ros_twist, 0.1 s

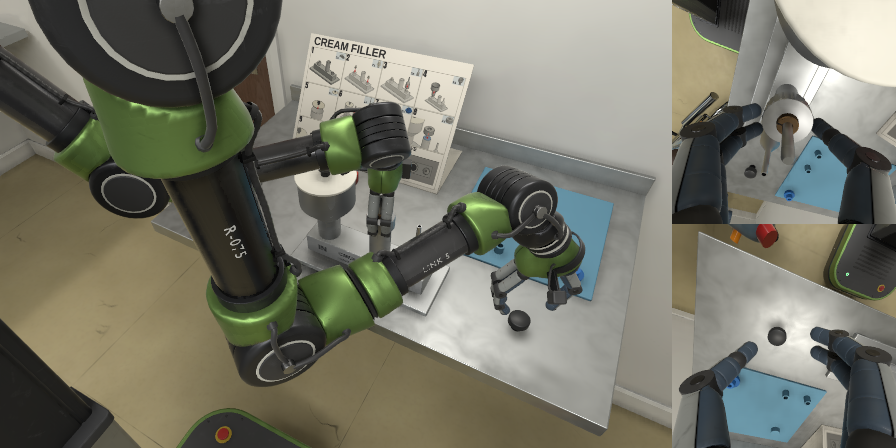R 399 -496 124, 0 0 -100, -41 91 0, 58, tips 0 -38 146, 12 37 146, -12 37 146. L 446 -221 157, -2 0 -100, 97 26 -1, 53, tips 0 38 144, 12 -33 146, -12 -31 146. Base. Camera -115 -448 754, 61 35 -71, 47 -88 -4

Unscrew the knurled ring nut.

right_twist: {linear: {x: 0.000, y: 0.000, z: 0.000}, angular: {x: 0.00, y: 0.00, z: 0.00}}
right_gripper: {position: 0.058}
right_thumb: {thumb_x: 0.000, thumb_y: 0.000, thumb_z: 0.000}
right_index: {index_x: 0.000, index_y: 0.000, index_z: 0.000}
right_middle: {middle_x: 0.000, middle_y: 0.000, middle_z: 0.000}
left_twist: {linear: {x: 0.001, y: 0.006, z: 0.005}, angular: {x: -0.01, y: -0.04, z: -2.02}}
left_gripper: {position: 0.052}
left_thumb: {thumb_x: 0.000, thumb_y: -0.021, thumb_z: 0.005}
left_index: {index_x: 0.000, index_y: 0.010, index_z: 0.005}
left_middle: {middle_x: 0.000, middle_y: 0.000, middle_z: 0.000}
cmd_vel: {linear: {x: 0.000, y: 0.000}, angular: {z: 0.00}}
